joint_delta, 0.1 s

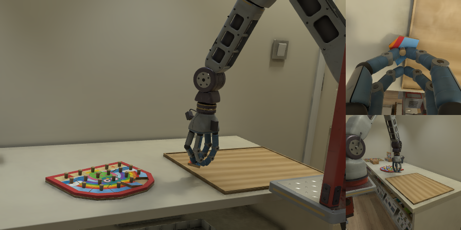R joints -29 33 122 0 25 112, 676 221 67, 0 0 -100, 13 -99 0, 6, tips 18 -12 146, 18 10 146, -18 6 145, -18 -5 146. Torso joints 429. Camera -451 1001 478, 84 -50 -20, -49 -87 9

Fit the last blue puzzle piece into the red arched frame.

R436526443503534576494t500508497i500487495m500488495r500512494
